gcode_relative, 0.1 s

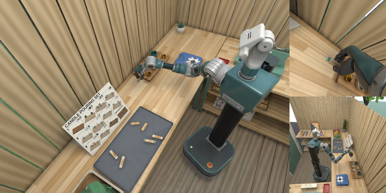R 264 -664 110, 0 2 -100, 37 -93 -2, 15, tips 15 32 125, 23 61 126, 6 61 126, -10 41 61, -21 40 55. Base. Camera 808 206 1187, -33 -51 -79, -79 61 -6

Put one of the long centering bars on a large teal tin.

G91 G1 X-14.2 Y-17.8 Z4.0 A0.0 B0.0 C0.0 S0.1
